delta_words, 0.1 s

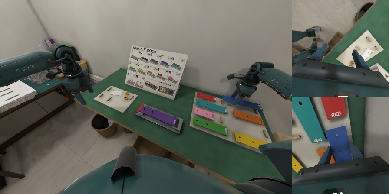R 550 429 432, 0 100 0, 45 0 89, 54. L -297 334 363, 0 100 0, -1 0 100, 80. Base. Camera 1365, 0 68 73, 100 0 0

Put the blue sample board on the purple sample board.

R left 40 up 11 near 6 tipaway 0 close 10 L right 0 B500500500
